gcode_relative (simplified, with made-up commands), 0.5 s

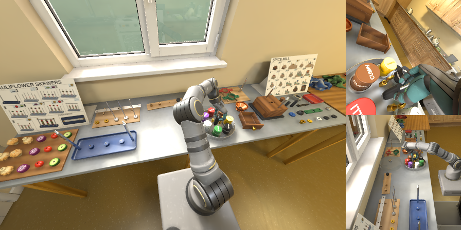R 411 -231 84, -1 -2 -100, -88 -48 2, 23, tips 11 21 105, 18 57 105, 3 55 105. Base. Camera 17 142 635, 64 -13 -75, -20 -98 0

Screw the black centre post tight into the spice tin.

G91 G1 X-0.4 Y-0.2 Z2.9 A0.6 B-0.2 C58.0 S27.1
M100 (thumb) -0.3 -2.6 -0.9
M100 (index) 0.0 -0.5 -1.0
M100 (middle) 0.0 1.8 0.0
